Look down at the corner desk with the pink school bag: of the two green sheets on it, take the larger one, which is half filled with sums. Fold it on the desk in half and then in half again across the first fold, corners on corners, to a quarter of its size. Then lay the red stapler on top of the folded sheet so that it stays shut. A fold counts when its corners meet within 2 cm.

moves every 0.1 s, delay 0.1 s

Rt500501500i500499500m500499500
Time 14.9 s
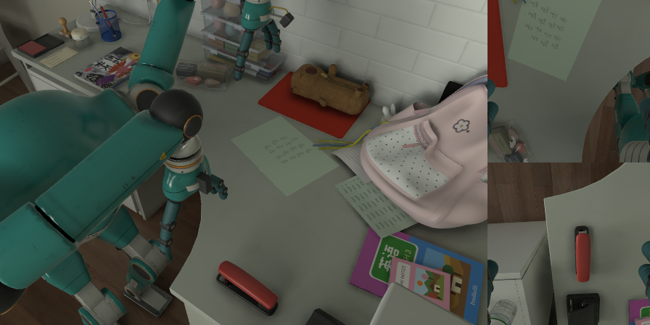C547 R476647353500600500557500582126t500425646i512574647m488574647e424608303 L507629452501600500442500419126t500575645i512426647m488426647e462606501

R500500500499496500500t500509500i500491500m500491500 L505506497500496500500
R500501501498490499500t500512500i500488500m500488500 L513515492499491500500
R499502503496484498500t500511500i500489500m500489500 L523526486499485500500
R498504505494478498500t500508499i500490499m500490499 L532535481498479500500
R497507507494474497500t500507500i500489500m500489500 L536540479498476500500
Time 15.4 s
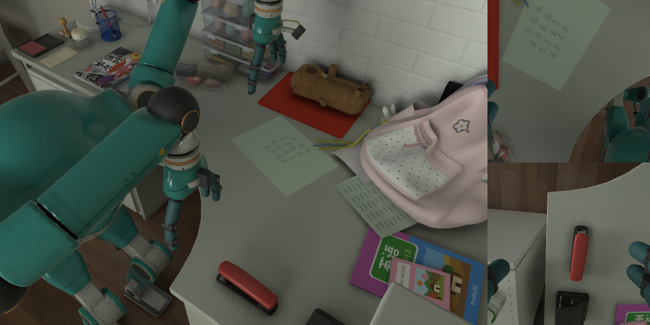C547 R476648353502600496541503591107t500437646i512561647m488561647e425608303 L515638448501600499457499410126t500575645i512426647m488426647e465605500

R496510509494473497500t500506500i500489500m500489500e502502501 L536541478498476500500
R495512511494474497500t500506500i500488500m500488500e502501502 L536541478497476499500
R494513513494474497500t500507500i500489500m500489500e504502503 L536541478497476499500
R494515515494474497500t500508500i500489500m500489500 L535541479498476499500
R493517516494474498500t500508500i500495500m500495500 L535540479498476499500
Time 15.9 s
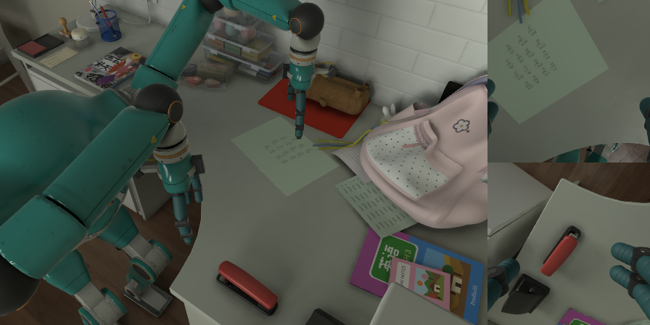C547 R474654359512598488492513599080t500447646i512545647m488545647e426610304 L534660436501600495501495400126t500575645i512426647m488426647e479607492

R493518517494475498500t500509500i500495500m500495500 L534538479497477499500e525508479
R493518517495477497500t500509500 L533537480497478499500e522505476
R492519518495477497500t500498500i500498500m500498500 L533536481498479498500
R491521519494476498500t500506499i500492499m500492499 L533537480498480498500
R491522520494475498500t500504500i500499500m500499500 L532536480498483499500
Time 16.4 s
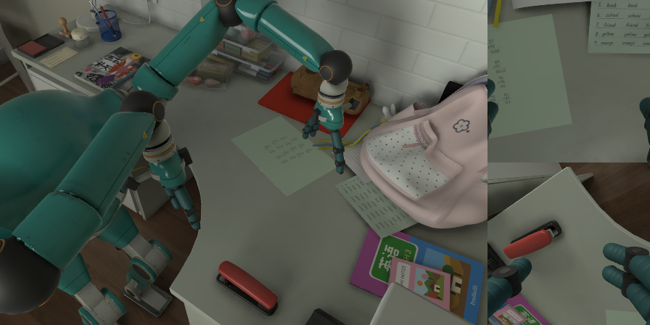C547 R470664368524596485450525583066t500455646i512539647m488539647e430613307 L552681425504600493541492409126t500575645i512426647m488426647e492610478

R491524522494474497500t500508499i500495499m500495499e509506509 L526530483498487499500e517511471
R490525523494474497500t500502500i500503500m500503500 L518520488498491499500e513512484
R489525523494474497500 L509509494e507507493
R489526525494474497500 Le502502499
R487531528494474498500 L500500499500500499500
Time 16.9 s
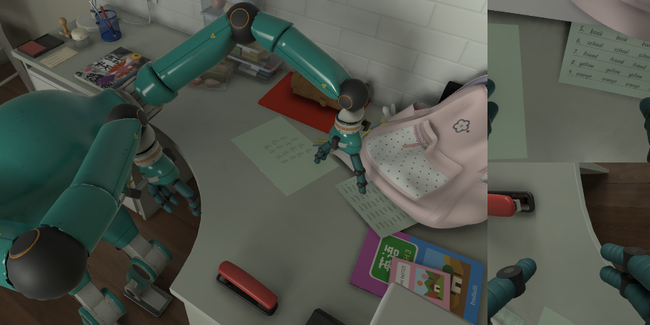C547 R465676379534593488422536551058t500461645i512537646m488537646e436617313 L562693419505599491557490418126t500575645i512426647m488426647e500614464

R487533530495475498500
R489528526496480498500
R492520518497487498500
R496511509499494499500
R499503503500498500500
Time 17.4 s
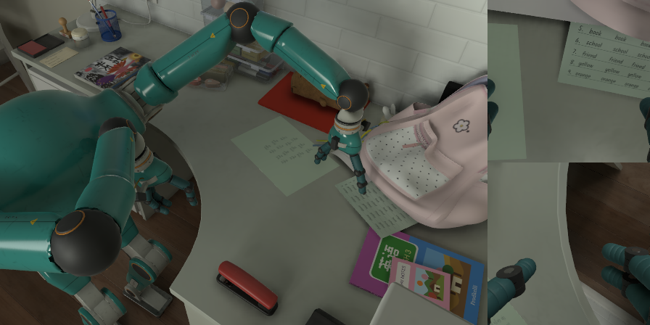C547 R460691393542591494410542513060t500461645i512538646m488538646e444623324 L562693418506599491557489418126t500575645i512426647m488426647e500614465

hold
hold
L500506498e503505501
L501512496e505510502
L501520496500501500500
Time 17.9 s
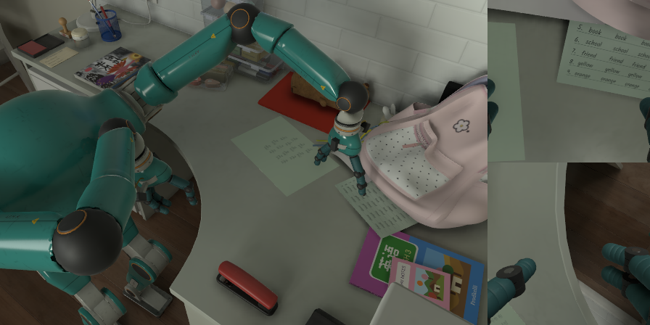C547 R459692394542591495410542511060t500461645i512538646m488538646e444623324 L562693418506599491557489418126t500575645i512426647m488426647e501615465

L500523497
L499520498
L500514499
L500507500
hold
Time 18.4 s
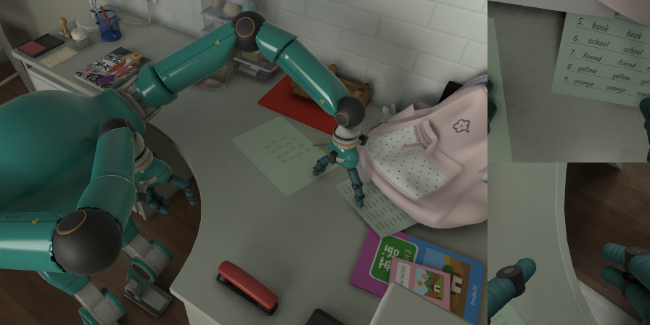C547 R459692394542591495410543511060t500461645i512538646m488538646e444623324 L562703416506599492556490418126t500575645i512425646m488425646e503618463

Li500502501m500502501
hold
R500500500
L498504497499496500500i500502501m500502501
L495504493499491499500e500501503
L491504488498487499500i500503501m500503501e499500504
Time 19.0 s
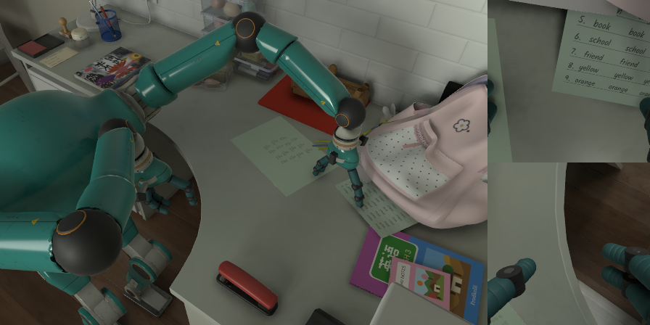C547 R459692394542591495410542511060t500461645i512538646m488538646e444624324 L562703416505600493557491419126t500575645i512425646m488425646e503618461

L489504485498484499500e499499502
L488504484498483499500m500505502e499499502
L487504484498483499500e500500502
L486503484498483499500i500504502m500505502e500500501
L486504485498482499500m500506502e500500500
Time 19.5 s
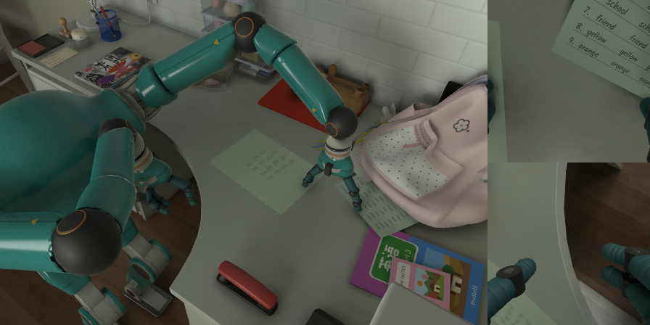C547 R459692394542591495410542511060t500461645i512538646m488538646e444623324 L557703409507600495575491435126t500575645i512425646m488424646e503618461

L486504486499482498500e500500500
L486504486499482498500m500505502e500500500
L485504486499482498500e500500499
L484504486499482499500m500504502e500501499
L483505486499483498500e501502499
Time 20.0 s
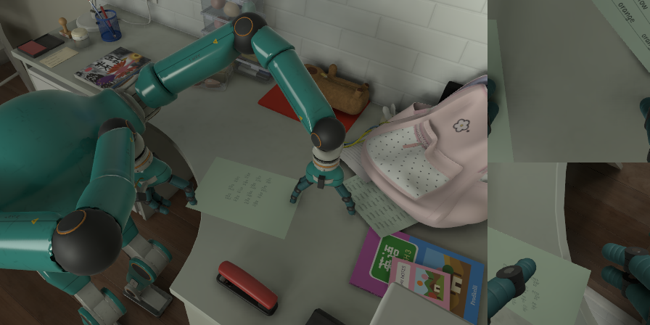C547 R459692394542591495410542511060t500461645i512538646m488538646e444623324 L549703401509600498593491464126t500575645i512427647m488427647e503617459

L483505487499483498500e501501499
L487505490499486498500m500503502e501501498
L491505494499490498500i500501500e500500499
L495505497
Lm500503501
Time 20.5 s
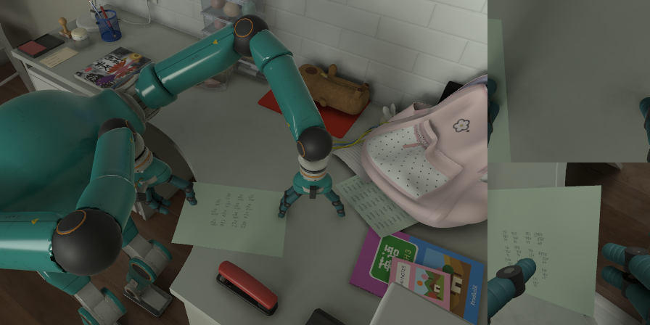C547 R459692394542591495410542511060t500461645i512538646m488538646e444624324 L541703395509600499599491489126t500575646i512428647m488427647e504618457

Li500499500
Lm500502500
hold
hold
Li500499500
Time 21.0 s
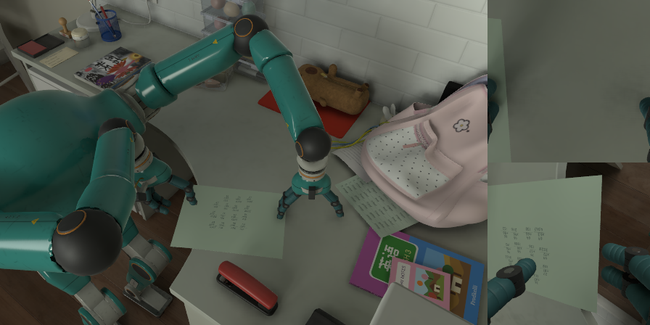C547 R459692394542591495410542511060t500461645i512538646m488538646e444623324 L541703395508600499599491490126t500575646i512427647m488426647e504618457

Lm500502501
R500506503500501500500
R499517507500502500500
R501525508500502500500 L500504501500499498500
R505528504 Li500499499
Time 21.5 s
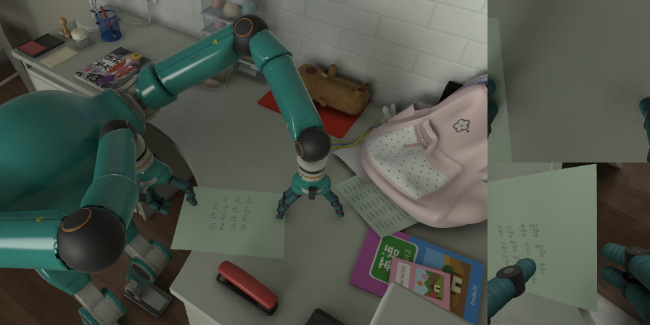C547 R459695395542591494410542512060t500461645i512538646m488538646e445625327 L541703395509600499599491490126t500575646i512426647m488426647e504618457

R508525499
R509519498 L500504500
R512511498
R517504497
R519496497
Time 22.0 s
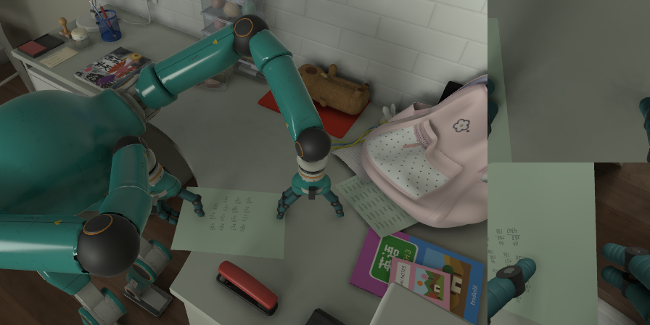C547 R463706396542591494410542513060t500461645i512538646m488538646e448633328 L541703395509600499599491490126t500575646i512426646m488426647e504618457

R518488497
R516483497500500501500
R514483498
R512481498501500502500 Li500500501
R509479498501500503500
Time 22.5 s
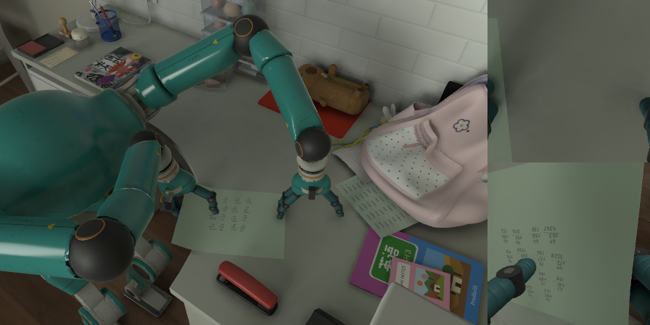C547 R472700394541591494410541513060t500461645i512538646m488538646e447630325 L541703395509600499599491490126t500575646i512426646m488426646e504618457

R509479498501500504500
R511480498502501503500
R513480498503500503500
R515481497503500502500e496493496
R516483496503500501500
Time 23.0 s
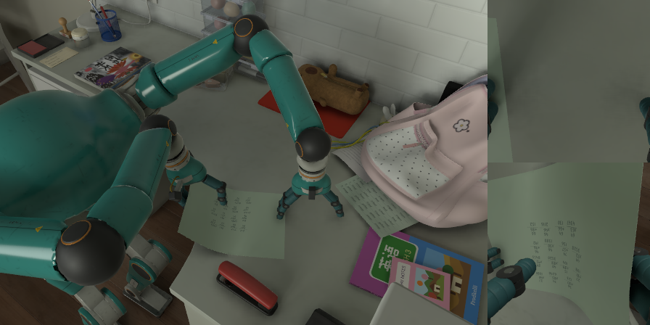C547 R478689393535594497408535515060t500461645i512538646m488538646e445627322 L541703395509600499599491490126t500575646i512426647m488426646e504618457

R517485497503500500500
R519487496503500500500
R521488495503500499500 Li500500499
R522491495504500499500
R523493496504500499500
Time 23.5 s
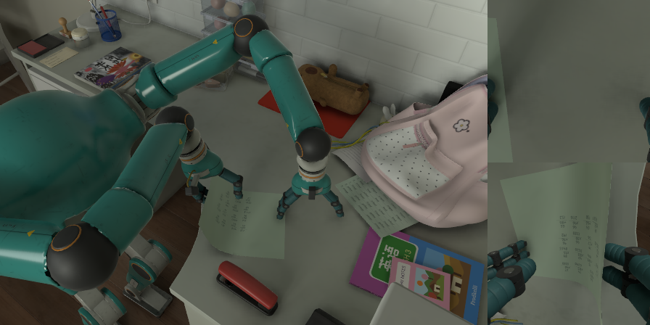C547 R488681391535594502407534517060t500461645i512538646m488538646e443625319 L541703395509600499599491490126t500575646i512426647m488426646e504618457

R523495496504500499500
R523497495504500499500
R524501495504500499500
R524503495504500499500 Li500500501m500503502
R523505496503500499500e502507500
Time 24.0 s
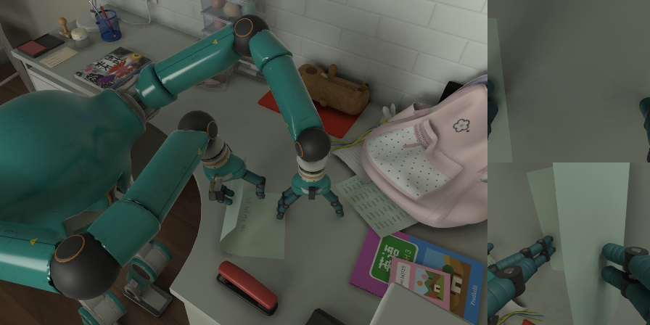C547 R500679389536593509408534519060t500461645i512538646m488538646e444629318 L541703395509600499599491490126t500575646i512426646m488426646e504618457

R522507495503500499500e503507502
R521510496503500499500e503508502
R520513497e504510504
R519512497 L500505501i500501500m500503500
R516511497500500499500
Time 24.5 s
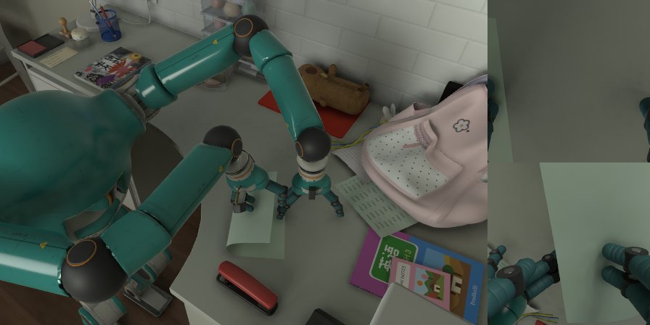C547 R511682387537592514408534521060t500461645i512538646m488538646e446634319 L541703395509600499599491490126t500575646i512426647m488426647e504618457

R513511498499501498500 L500501501
R511512498499501497500 L502494500
R509514499500500497500 L507489502500498498500
R506516499500500497500 L515485504500495498500m500499500
R502517499 L520486510500492499500m500498500
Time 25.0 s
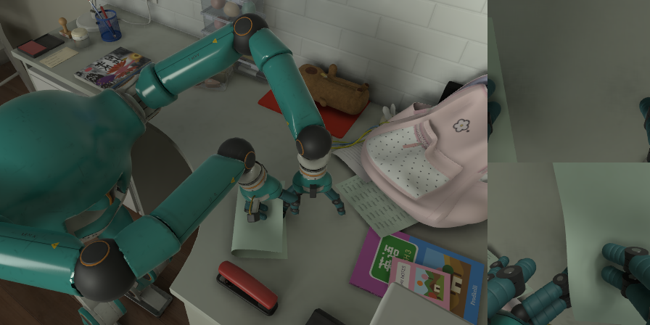C547 R519690386540591514409537522060t500461645i512538646m488538646e447639321 L542700395510600499599490492126t500575646i512426647m488428647e503617458

R500518500500501498500 L522488517500489500500
R500517501500501498500 L519489525501486500500m500499500
R500515500 L511488533501483500500e497503523
R499513500 L503488538500482499500
R499510500 L497490539500482499500
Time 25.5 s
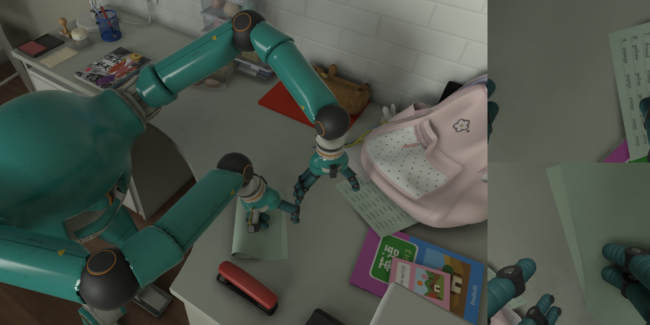C547 R520698386543589513411540522060t500461645i512538646m488538646e448644320 L551694404510599501599490511126t500575646i512426647m488426647e502617464

R500506500 L494493529501486500500
L496498513501493500500
hold
Ri500502501 L501500500
Ri500503501
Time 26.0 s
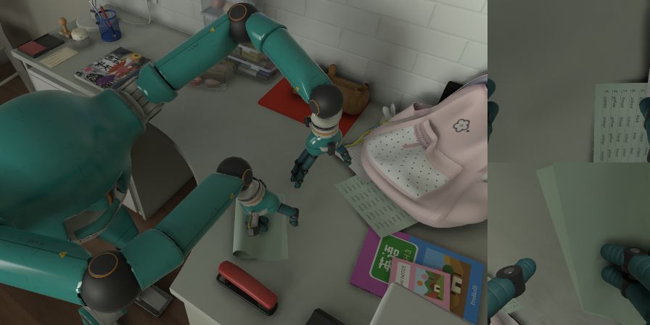C547 R520701386543589513411539522059t500461645i512536646m488538646e448645320 L550690418511599503593489534126t500575646i512426647m488426647e500619475

Ri500503502
Ri500504502 Le498494496
L500501500e496489494
Le496488493
R501504500i500505501 Le496488492
